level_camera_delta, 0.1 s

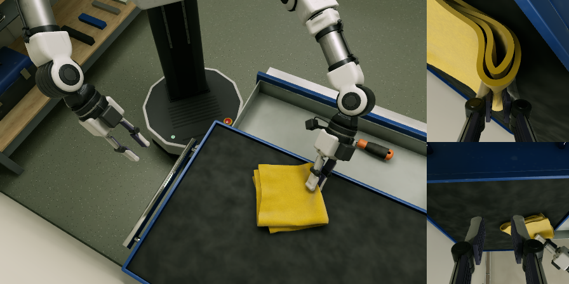R -208 655 348, 49 83 -27, 48 0 88, 28. L 209 770 299, -34 72 -61, 86 50 10, 9. Camera 1766, -5 88 48, 100 5 0

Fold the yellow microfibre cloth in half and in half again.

R500500500 L498499499500500500496
